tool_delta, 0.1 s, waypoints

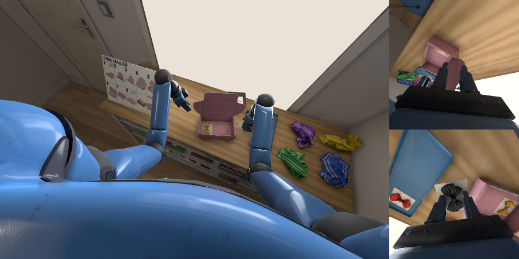R 311 726 406, 0 100 0, -90 0 -45, 41. L -39 632 477, 42 91 2, -26 9 96, 30. Camera 824, 0 88 47, 100 0 0

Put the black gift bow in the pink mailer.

R484522499500500520499 L500501501
